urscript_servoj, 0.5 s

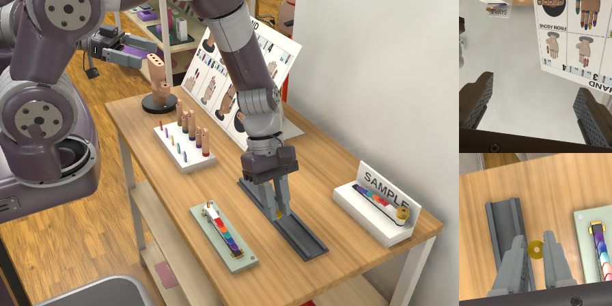R joints 7 26 40 93 126 -30 133, 416 -319 84, 0 -40 -92, -100 0 0, 21. L joints 50 14 52 125 -89 -79 -9, 341 184 227, 74 -64 -18, 65 76 -3, 94. Torso joints 690. Base. Camera 44 -811 668, 38 71 -59, 88 -48 0
servoj([0.1160, 0.4489, 0.7048, 1.6164, 2.2061, -0.5150, 2.3176]) # right
rq_move(198) # right
servoj([0.8770, 0.2439, 0.8991, 2.1893, -1.5565, -1.3861, -0.1601]) # left
rq_move(0) # left
set_torso([0.690])
set_base([0.000, 0.000, 0.0000])

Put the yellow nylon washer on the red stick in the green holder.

servoj([-0.1461, 0.3472, 0.8228, 1.7079, 2.2300, -0.5080, 2.5698]) # right
rq_move(227) # right
servoj([0.8755, 0.2434, 0.8986, 2.1894, -1.5549, -1.3856, -0.1594]) # left
set_base([0.000, 0.000, 0.0003])
